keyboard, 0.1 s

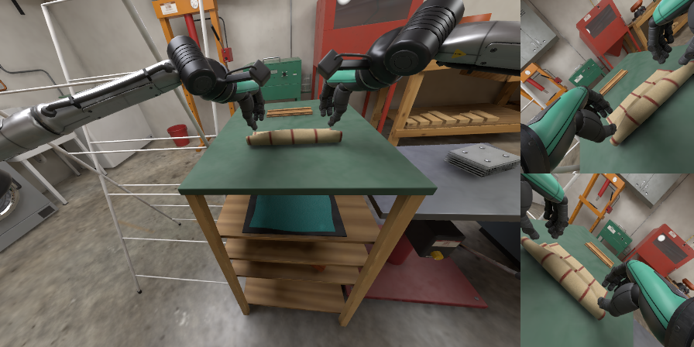R 155 154 432, -6 93 37, -14 -37 92, 21, tips 15 29 125, 21 65 125, 4 64 125, -13 65 122, -28 67 109. L -26 155 459, 14 93 34, -37 37 -85, 20, tips 14 -29 125, 21 -65 125, 4 -64 126, -12 -64 122, -27 -67 109. Base. Camera 1078, -6 58 81, 99 11 0

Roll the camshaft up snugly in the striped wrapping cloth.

R> a5 f4 s16 i2 q1 L> d2 f4 s17 i2 e1 l1 x1
